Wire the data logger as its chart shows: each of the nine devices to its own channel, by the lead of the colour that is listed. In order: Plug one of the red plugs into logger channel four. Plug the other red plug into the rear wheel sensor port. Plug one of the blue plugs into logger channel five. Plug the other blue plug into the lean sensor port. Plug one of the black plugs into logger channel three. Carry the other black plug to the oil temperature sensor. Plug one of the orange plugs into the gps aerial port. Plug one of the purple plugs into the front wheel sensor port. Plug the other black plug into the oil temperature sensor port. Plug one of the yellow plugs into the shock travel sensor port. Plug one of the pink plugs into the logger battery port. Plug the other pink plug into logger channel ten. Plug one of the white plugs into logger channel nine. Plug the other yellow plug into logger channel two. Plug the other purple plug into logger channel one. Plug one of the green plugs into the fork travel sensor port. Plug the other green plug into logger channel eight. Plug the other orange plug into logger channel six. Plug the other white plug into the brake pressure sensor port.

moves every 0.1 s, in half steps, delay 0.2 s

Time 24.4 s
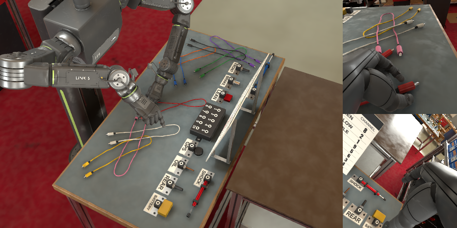C552 R479752444500600501588500453061t513489603i513589604m505537563r491534556l482532550e385691445 L463842546441581504506500600011t513477605i513445606m505463562r492466555l482467550e508764624

Lt500495500i500507500
Lt500495500i501507500
Lt500497499i501506498
Lt501492497i502510496m500500498r500500498l500500499
Lt501489496i502512495m500500497l501500498
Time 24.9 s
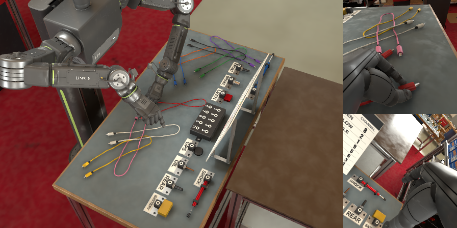C552 R479752444500600501588500453061t513489603i513589604m505537563r491534556l482532550e385691445 L463842546441581504506500600002t513472605i513451607m505463562r492466555l482467550e508764625

Lt501488496r500500497
Lt501487496i502511496m500500497l501500498
Lr500500498l500500498
Lt501488496m500500497r500500498l500500498
hold
